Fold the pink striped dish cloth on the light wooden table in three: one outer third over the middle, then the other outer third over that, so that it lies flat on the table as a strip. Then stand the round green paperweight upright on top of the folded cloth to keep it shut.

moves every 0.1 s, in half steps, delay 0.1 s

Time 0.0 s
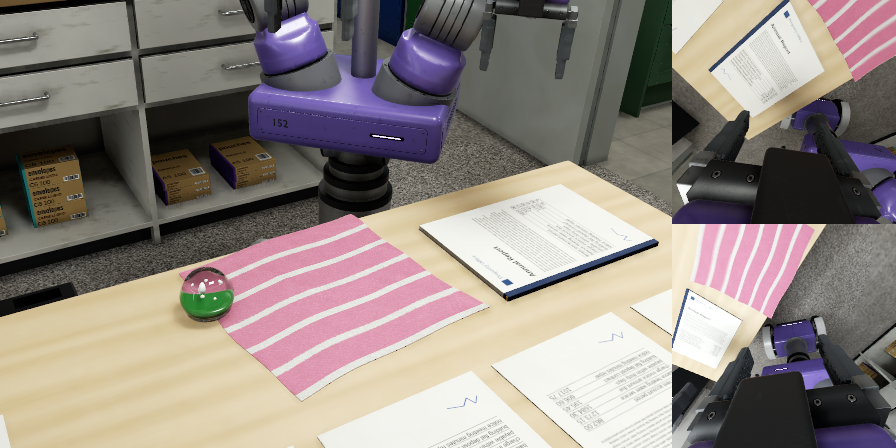C532 R490576500500600500404500527094e464520570 L566589504500600500404500527094e579515576

hold
R491506484497500501500
R478514460493498502500
R464532436489494502500
R453552419484492503500
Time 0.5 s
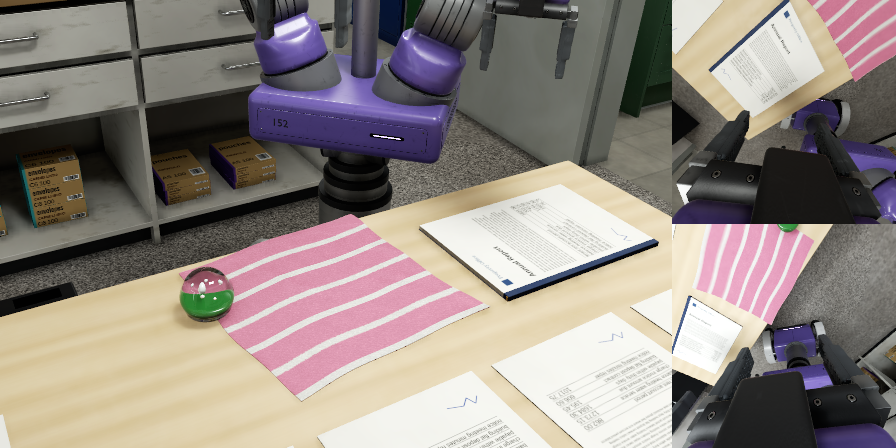C532 R486579492499600495403500525094e464522567 L566589504500600500404500527094e579515576

R447570411482492502500
R449578411482494502500
R450584414482494504500
R453586417480492503500
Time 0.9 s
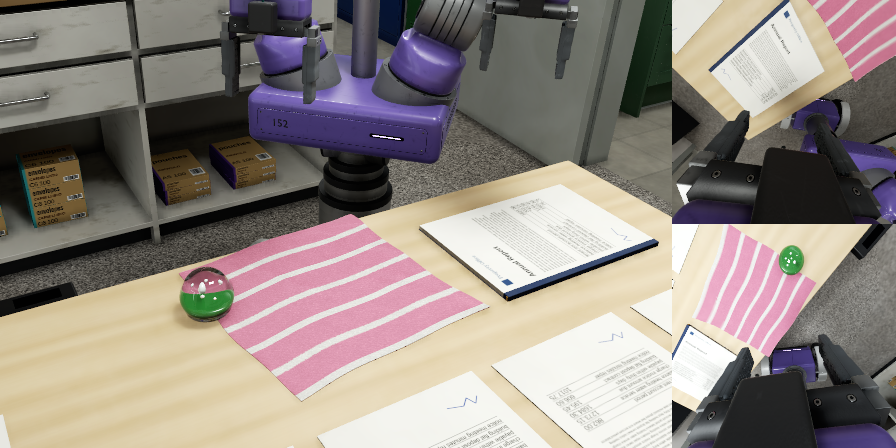C532 R475595474497598483402501519094e462529557 L566589504500600500404500527094e579515576

R455590420480492503500
R456592422480492503500
R457596425480492503500
R456596427480492503500
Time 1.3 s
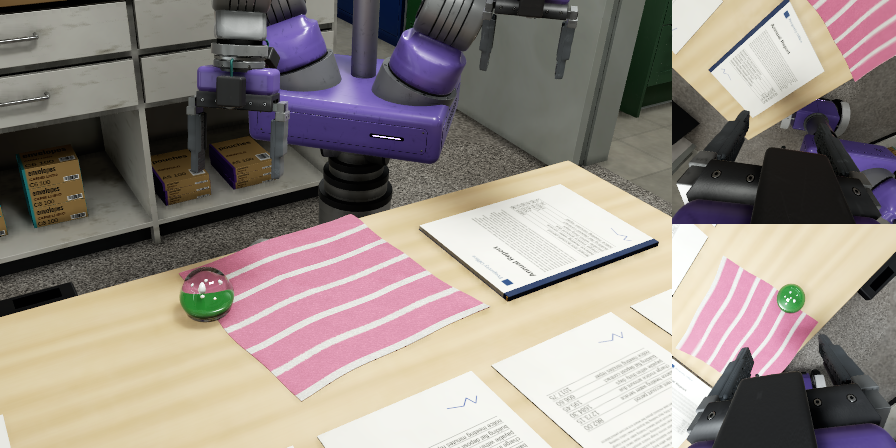C532 R466615457497595469401501513094e459540547 L566589504500600500404500527094e579515576

R465586438482494504500
R476568453486496503500
R487540472491496501500
R493516489
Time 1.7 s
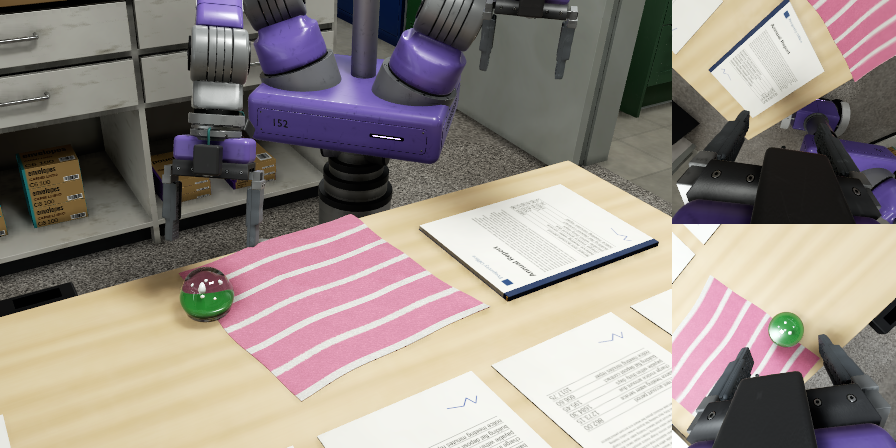C532 R460630447496592460400500509094e457550540 L566589504500600500404500527094e579515576

hold
hold
R501504498
R498526489
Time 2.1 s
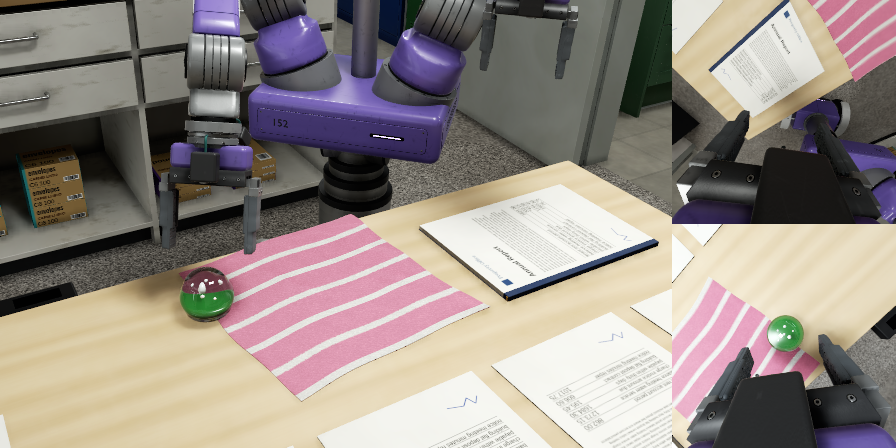C532 R460630446496591459400500509094e457550540 L566589504500600500404500527094e579515576

R495550477
R495566473
R498564471
R497550478
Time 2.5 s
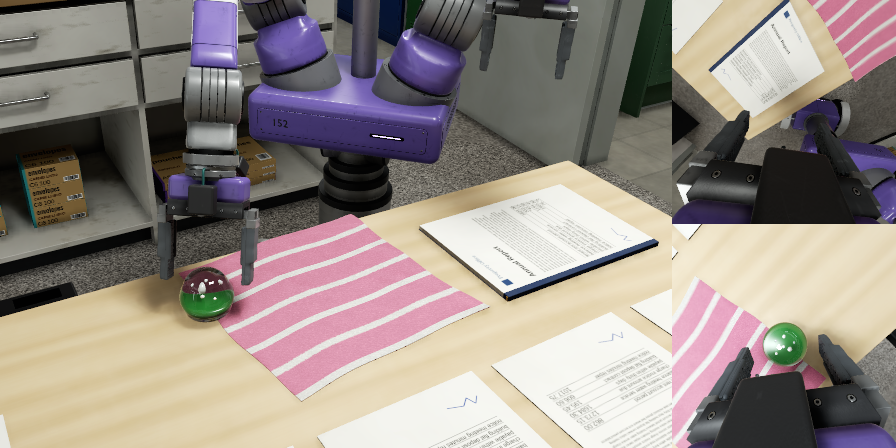C532 R459643441496591460400500509094e458562535 L566589504500600500404500527094e579515576

R497532484
R498516493
hold
hold
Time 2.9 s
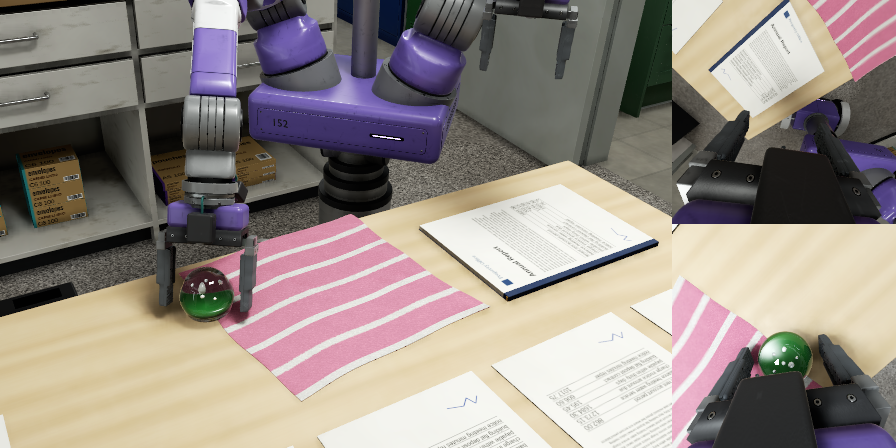C532 R459647439496591459400500509094e458567533 L566589504500600500404500527094e579515576

R500498500500500500460
hold
hold
hold
hold
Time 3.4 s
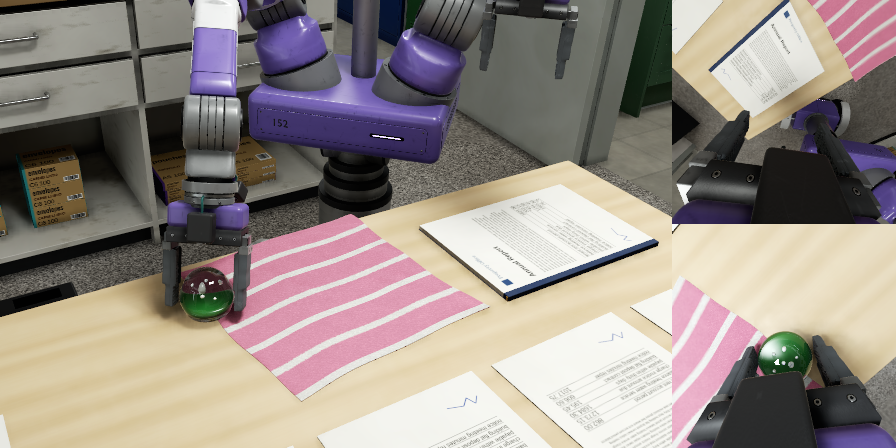C532 R459647439496591459400500509070e458567533 L566589504500600500404500527094e579515576

hold
R500498500
R500486500
R500468500
R501446498
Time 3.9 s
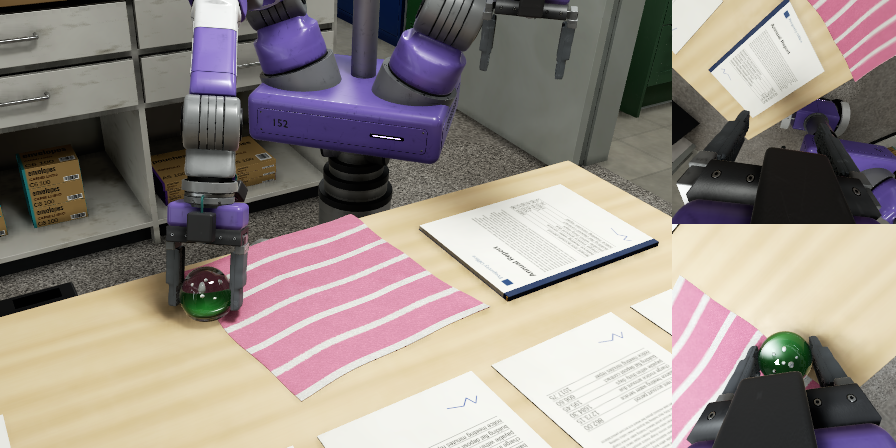C532 R459646439496591460400500509070e458565533 L566589503500600500404500527094e579515576

R502434501
R502452501
hold
hold
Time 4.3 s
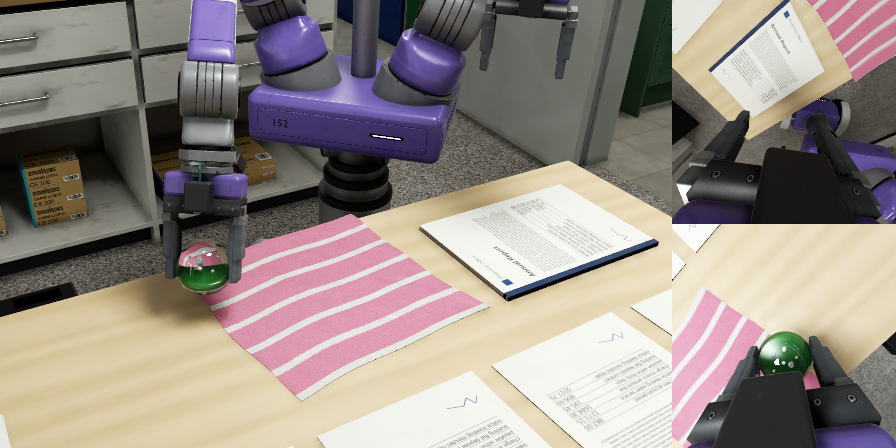C532 R459636439496591460400500509070e458561535 L566589504500600500404500527094e579515576

hold
R479496499
R458498498
R442504496
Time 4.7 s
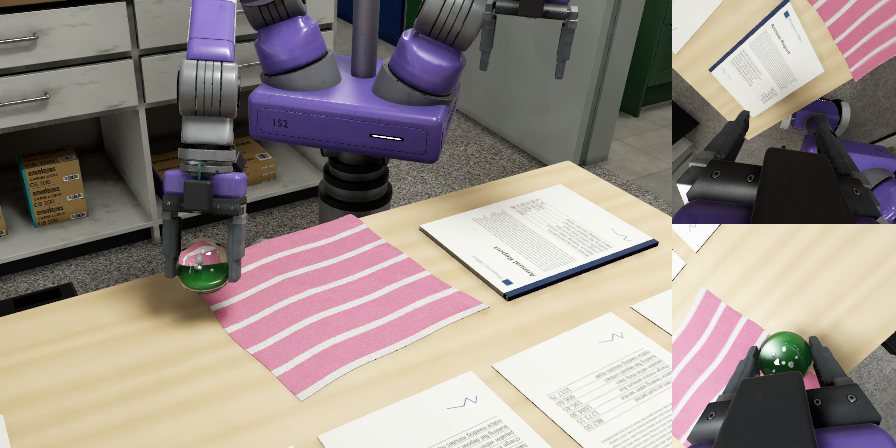C532 R456636439496591460400500509070e456562535 L566589504500600500404500527094e579515576

R438510495
R442516496
R452524498
R467526499
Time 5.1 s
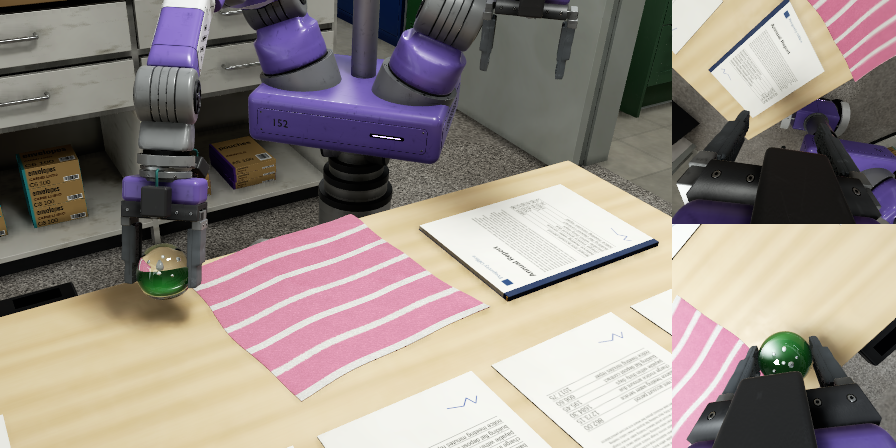C532 R444639438497592460400500509070e450568534 L566589504500600500404500527094e579515576

R479524499
R492524499
R496524501
R500518500
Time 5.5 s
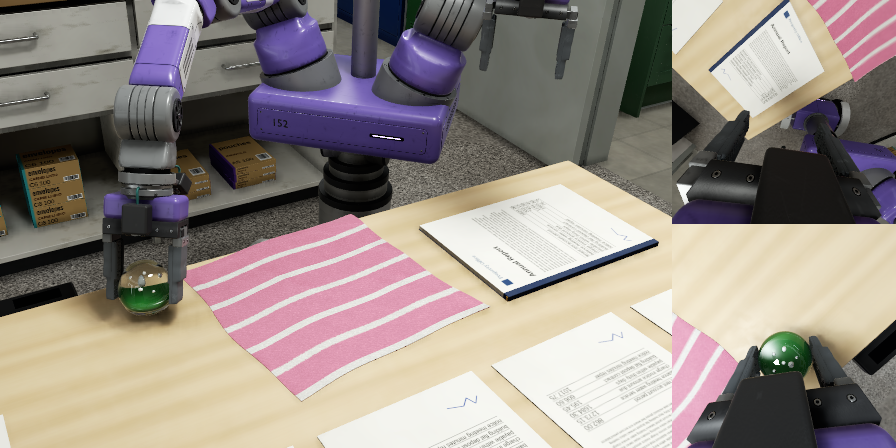C532 R440645438497591460400500509070e448572533 L566589504500600500404500527094e579515576

R500512500500500500519
hold
hold
hold
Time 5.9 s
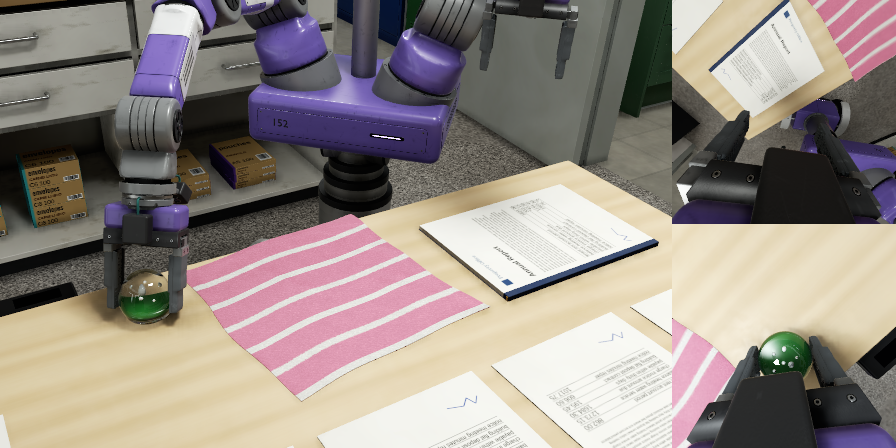C532 R440647437496591459400500509073e448573533 L566589504500600500404500527094e579515576

hold
hold
hold
hold
R502484507 L493504483498494499495
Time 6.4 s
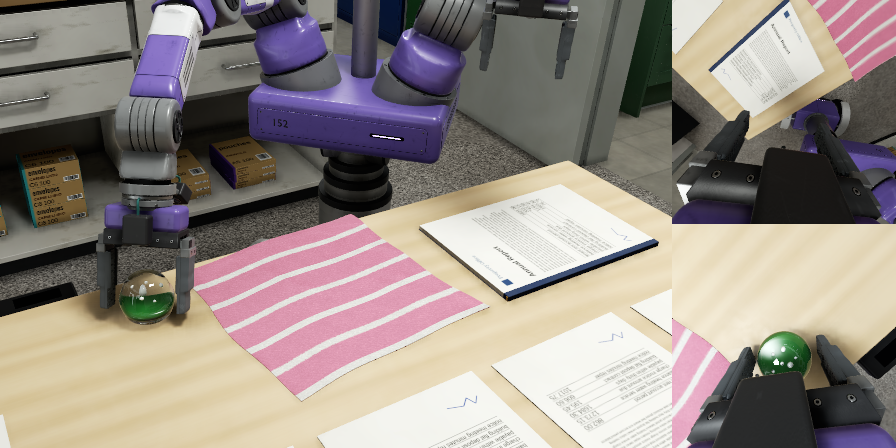C532 R439647438497591460400500509089e448573533 L566589504500600500404500527094e579515576

R503464516 L485508465494488500485
R503434522 L477518447490484498500
R506416532500500500491 L473528439488480498481
R521420542504492501500 L471538434488476498500
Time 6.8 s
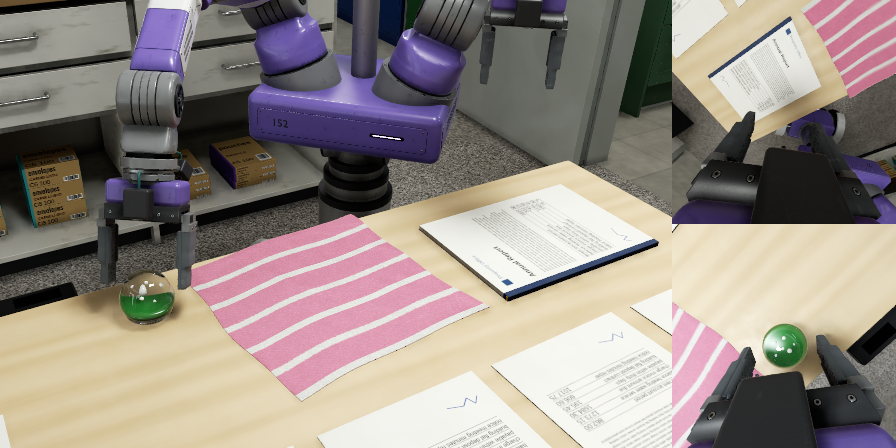C532 R440635442496591459400500509089e447559538 L561593493501600494401502515070e577515568

R541438551508484503481 L472542437485476499491
R563460561509478503500 L474544437485478499500
R580474567510474502478 L475546440485478499491
R589488571512474502500 L474548442488476498500
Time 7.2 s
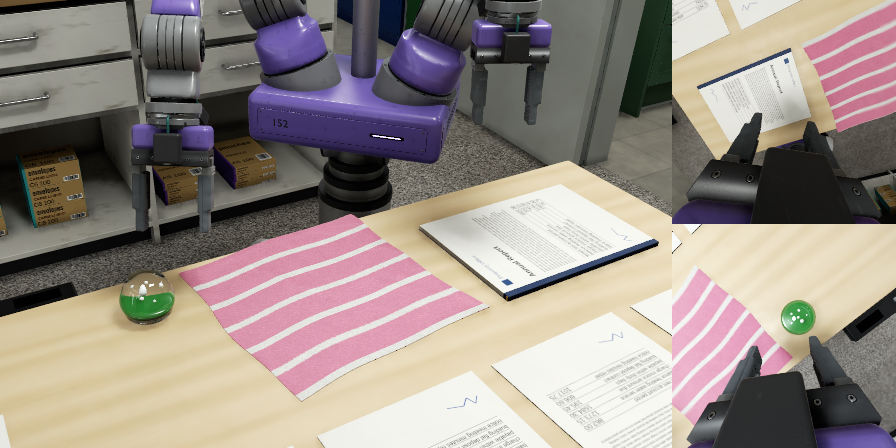C532 R453625455500593464400498494060e449544546 L556602480504599485400504497052e573518556

R592498569512474502489 L476550442488476498490
R594506568512474502500 L476552442485478499500
R594510568512474502493 L477554445485478499500
R595514566512474502500 L477556447485476499500
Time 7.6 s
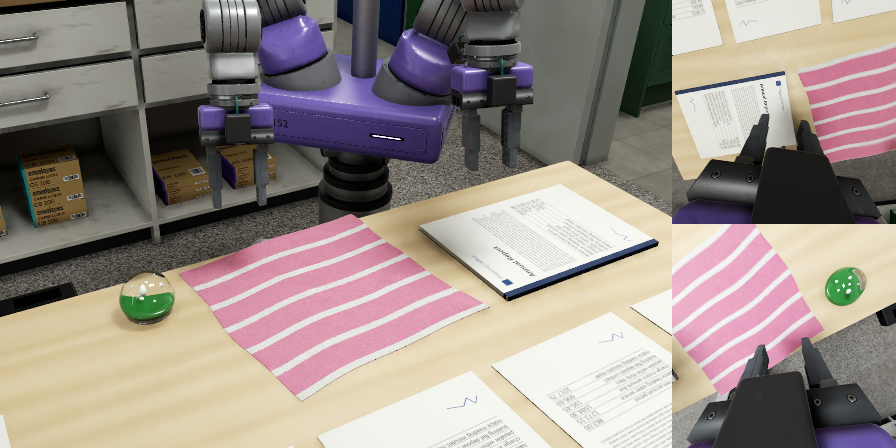C532 R473625470505596472403497475042e454536551 L550614468509597477402504480042e567523544

R595518566510474502500 L477556447486476497500
R593522566510474502500 L478558449486476497500
R591526565509474503500 L480560450487478500500
R592534563511474504500 L481560453487478500500
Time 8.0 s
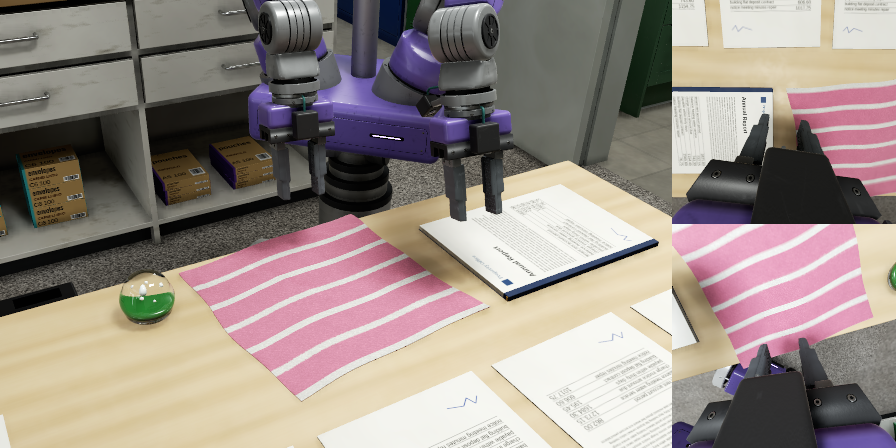C532 R493630484507598480410498456042e462533553 L546626457515594470407502462042e558530533

R589538560512474502500 L482560455486478497500
R570536549508480501500 L484550467488482498500
R547530534506486500500 L488538479492486499500
R523516519504492501500 L497520490
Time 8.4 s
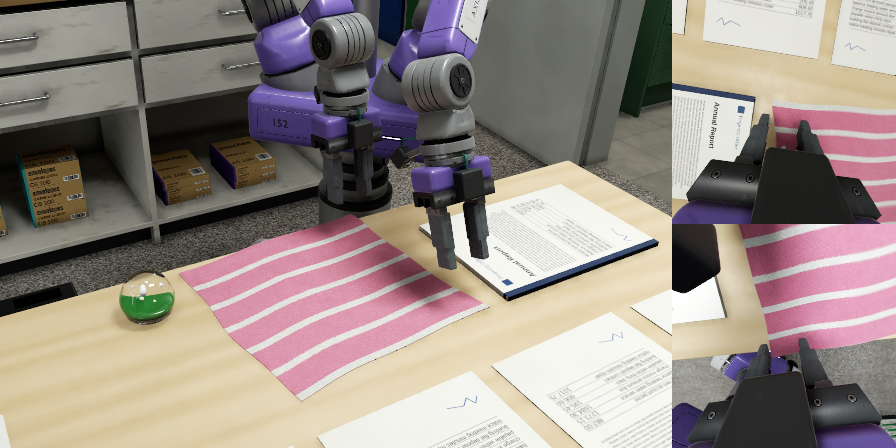C532 R508637495508599488418500443042e469534551 L542637449520592465414500450042e548537526

hold
hold
hold
R501500498 L501500498
hold
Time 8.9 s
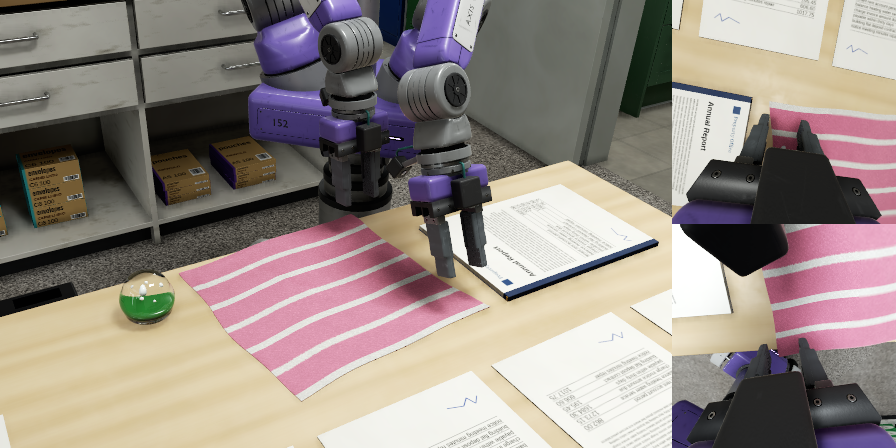C532 R509638496508599489419500442042e470535551 L542638449521591465414500449042e548538525

R502512501 L504512501
R506534500 L509532505
R506550500 L513546505
R506550500 L509546503
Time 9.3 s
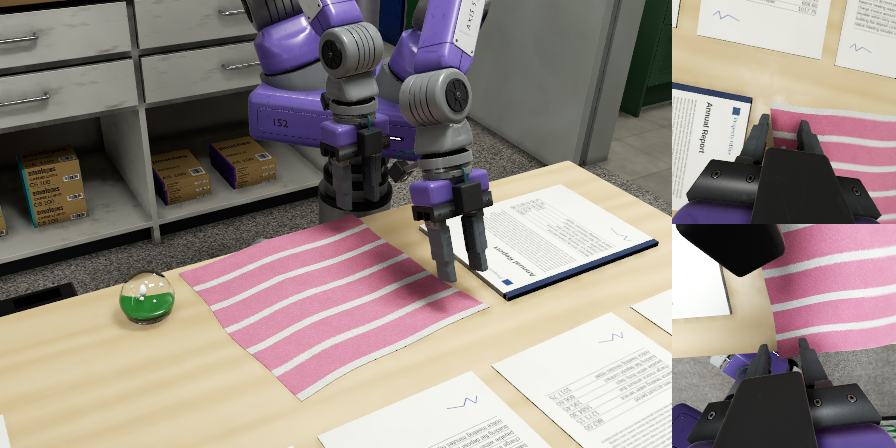C532 R510643496508599489419500442042e472537548 L544643449521591465414500449042e547540523

R504540501 L505538504
R502528501 L501526503
R500518500 L500516500
hold
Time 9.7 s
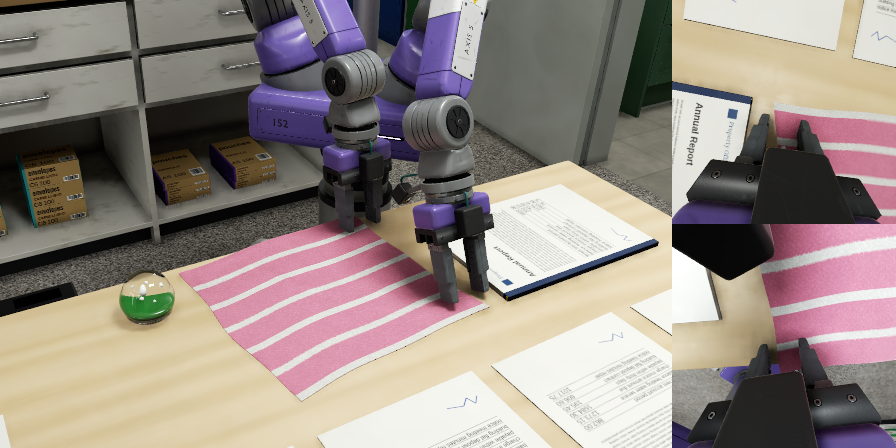C532 R510650496508599488419500442042e474540546 L545649450520591465414500449042e545542522

hold
R498506499501500498491 L500508500503500499491
R498506499501500498482 L498506499503500499482
R497504497 L497504497
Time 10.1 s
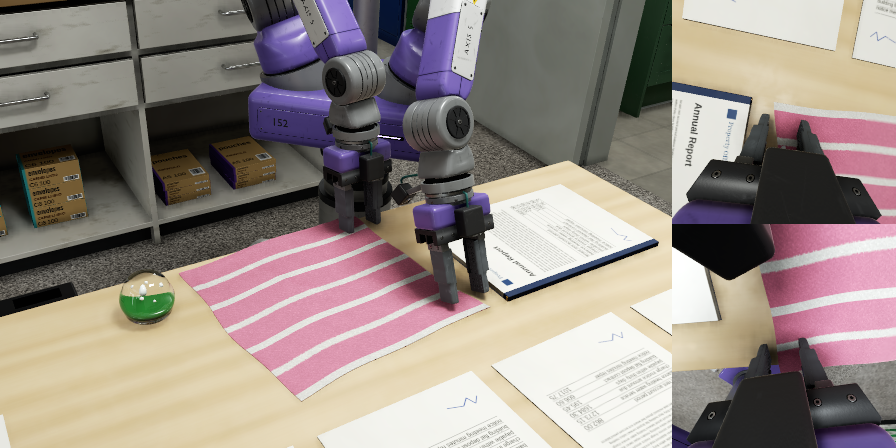C532 R510650496508599488419499442041e473540546 L545649450520591465414500449041e545542522

R493504495503500499474 L495506496500500500474
R491506495 L493506495
R494506498500500500490 L494504498501500498468
R496506499500500500492 L496506499
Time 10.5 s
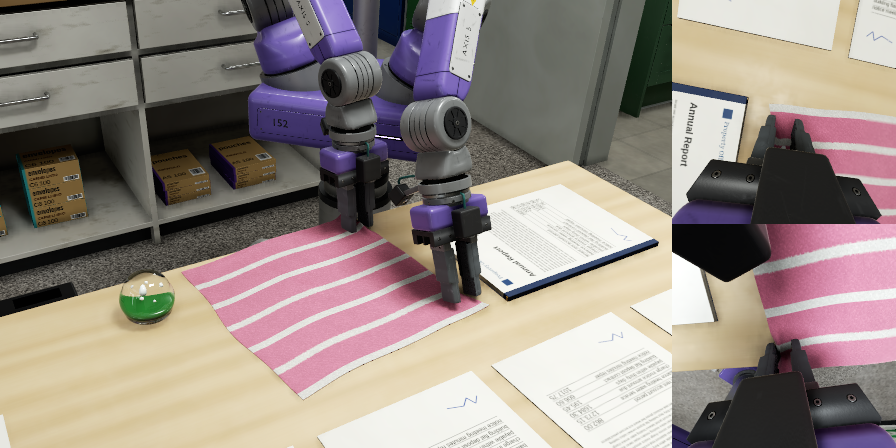C532 R509650495508599488419500442015e473541546 L543649449520591464414499449011e544543521

R494506498500500500492 L497506497
R492506497503500499491 L495506496
R496506499503498499495
R496506499 L496506499
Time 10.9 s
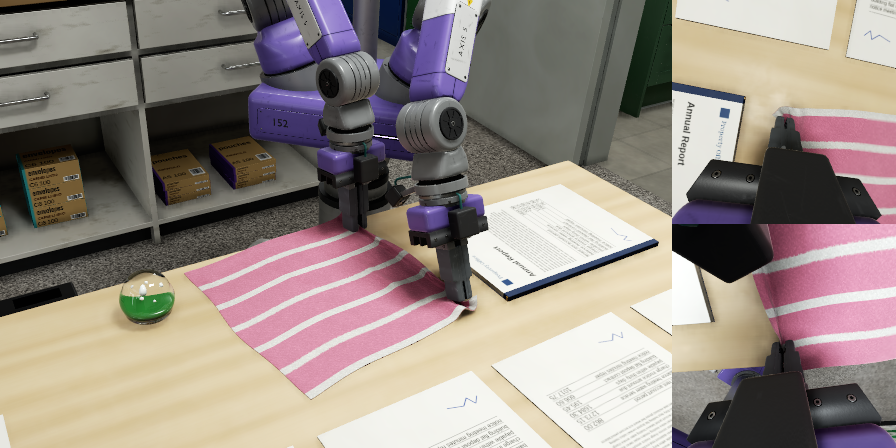C532 R508650494508599489419500442007e472541545 L542649448521591464414500449002e544543521

R494506498500500500495
R496506499 L495506496
R496504499 L497504497
R498494499 L500494500
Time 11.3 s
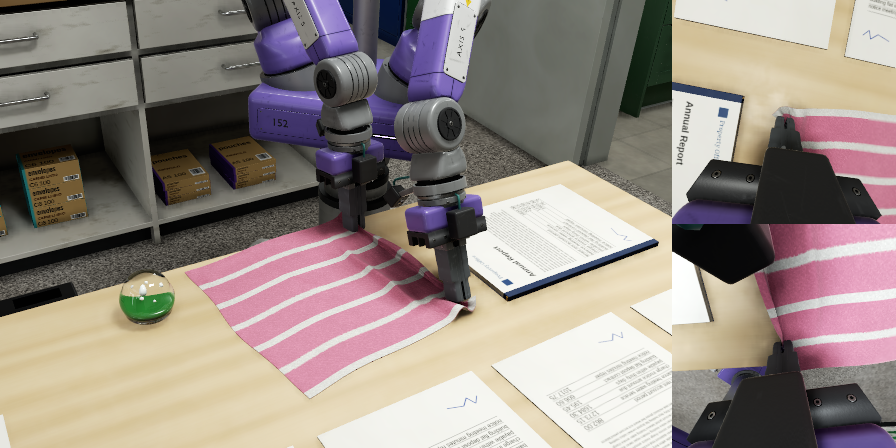C532 R508650494508599488419500441003e471541545 L542649448521591464414500449002e543544521

R503484503 L505484504
R519480511 L519480511
R534482519 L532482518
R537488522 L537488520
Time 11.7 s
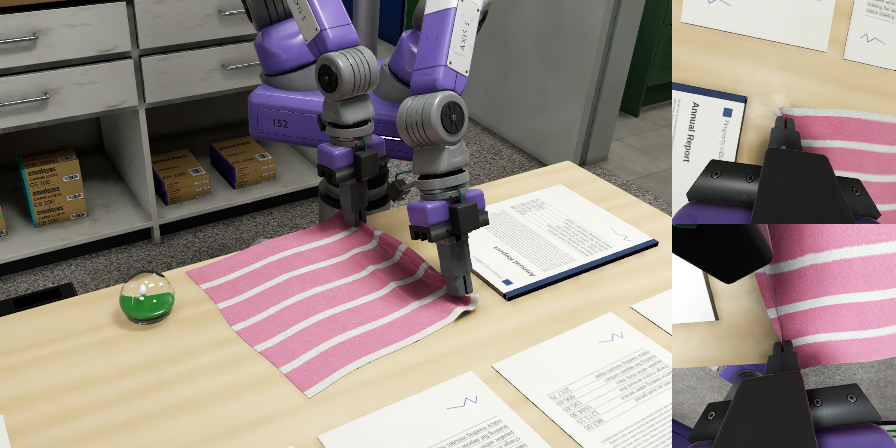C532 R510647495509599488419500441003e473539547 L544646450521591465414500449002e546540523

R530490517e512494507 L532490518
R517494511 L519494511
hold
hold
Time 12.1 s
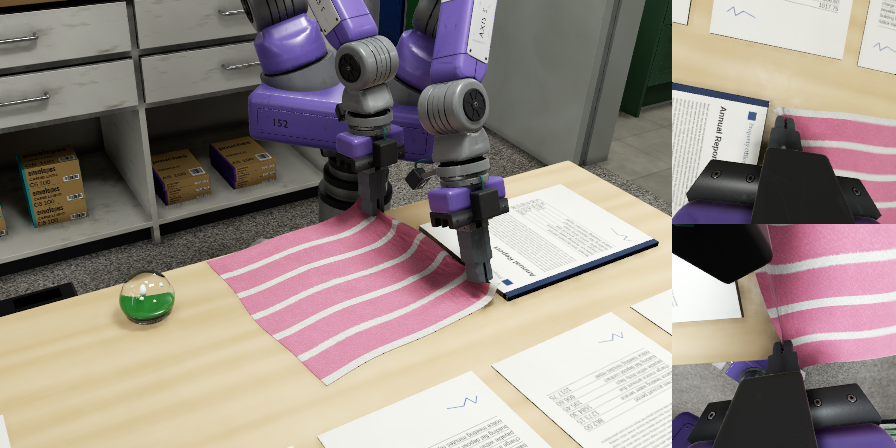C532 R516645498508599489419500442003e475538548 L550644453521591465414500449002e549538525

hold
R493490495 L491486495
R485476488 L481470487
R471464479 L468456478
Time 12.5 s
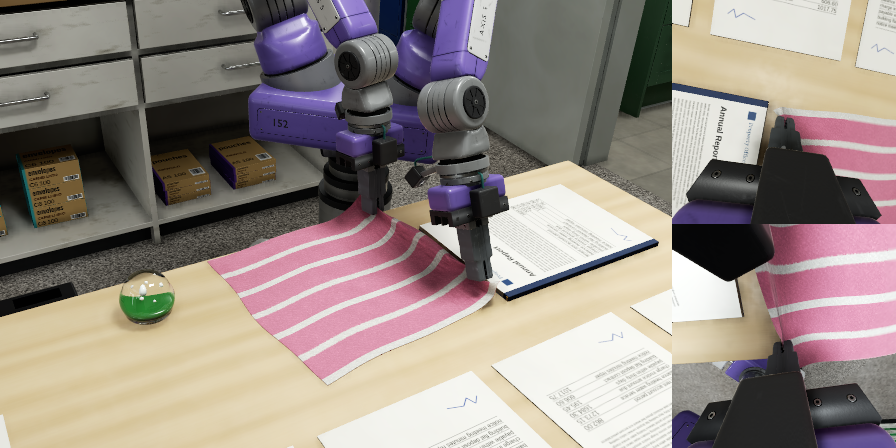C532 R514643497508599489419500441003e473537549 L548641451521591465414500449002e549537526

R461458473 L458452470
R450462467 L444458461
R440472459 L433472455
R433490457 L428490451
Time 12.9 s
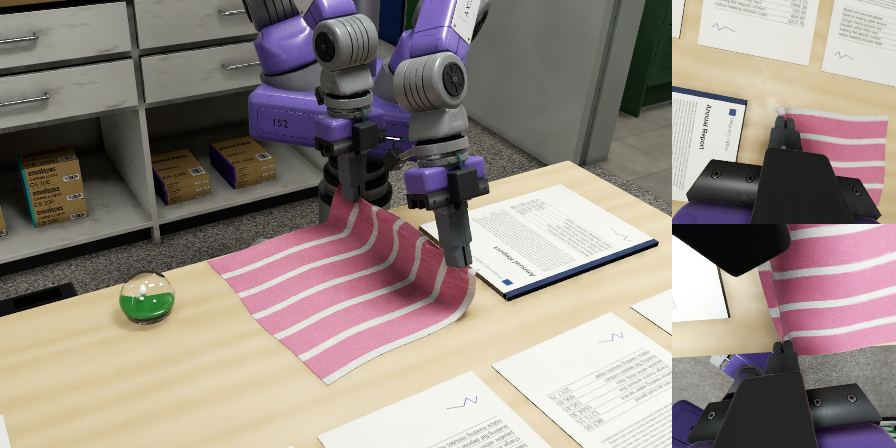C532 R504635490508599489419500441003e465536550 L537633443521591465414500449002e545539524

R435506457 L430508451
R445524463 L438526459
R454536469 L449538465
R466540477 L463544474
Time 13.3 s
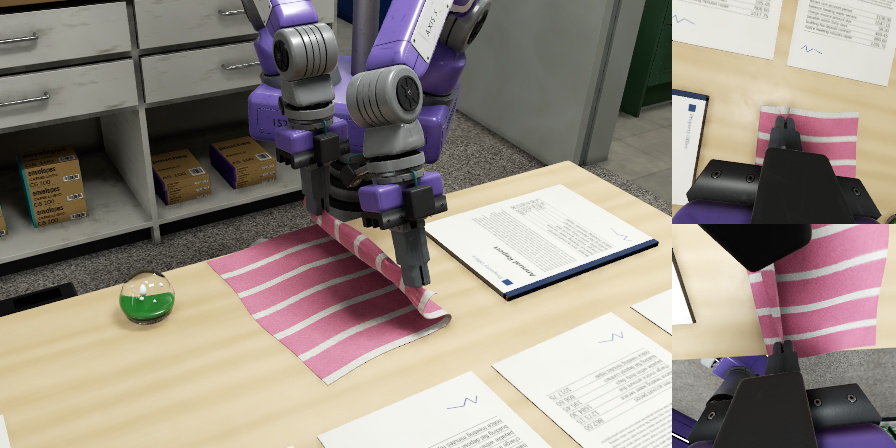C532 R492639482509599489419500441003e459541546 L523637434521591465414500449002e536551518

R478540484 L474546482
R488538491 L486542491
R493534495499500502523 L496536494500500500524
R497518497 L497522497
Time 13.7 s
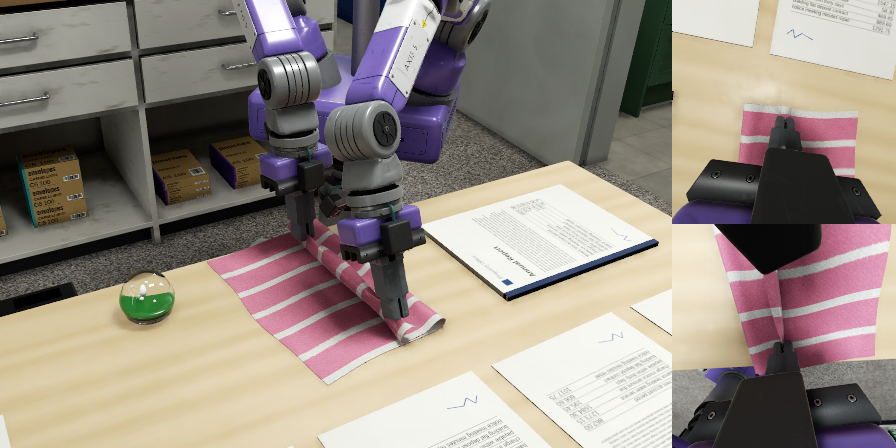C532 R488647480508599489419500441003e458546542 L520646432521591465414500449002e533559514

R498506499
R498500499 L498500499
hold
hold
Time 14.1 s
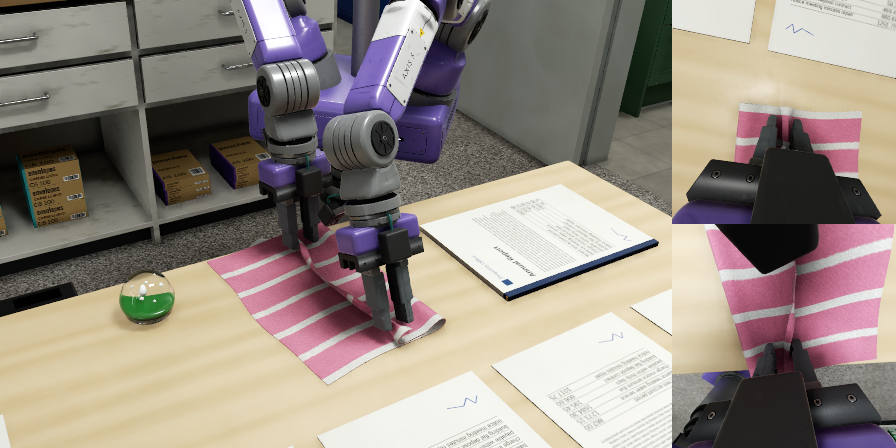C532 R488648479508599488419500441026e459547542 L519647431521591465414500449026e532560514

hold
hold
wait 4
R490500492 L490500492
R479498486 L480498484
